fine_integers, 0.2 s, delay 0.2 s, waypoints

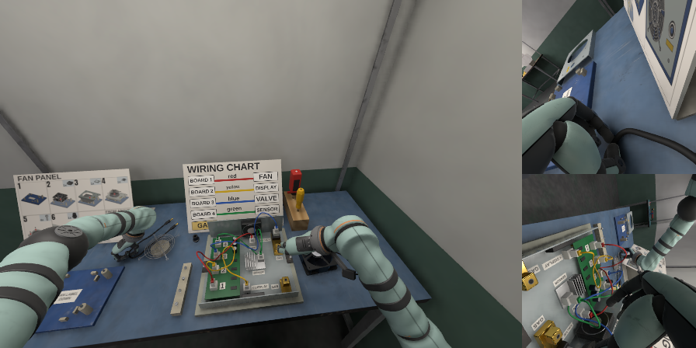R 427 -74 174, 56 8 -83, -15 99 0, 34, tips 12 7 104, 13 71 105, 5 36 62. L 480 525 -2, 0 0 -100, 57 -82 0, 0, tips 14 -31 91, 16 -46 92, 5 -36 62. Base. Camera 120 3 644, 83 3 -56, 3 -100 0
42698,-7396,17388,-1862,25381,565,3376,1217,718,10418,1270,7079,10517,525,3628,6192,48030,52488,-220,29991,9349,20,0,1441,-3079,9094,1562,-4644,9184,533,-3631,6199,0,0,0

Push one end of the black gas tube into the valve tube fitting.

42840,-7337,17372,-1906,25310,546,3395,1222,698,10416,1272,7095,10517,523,3609,6136,48106,52452,-205,30001,9345,29,4,1541,-3879,8694,1662,-3944,8784,537,-3642,5736,1,0,-5
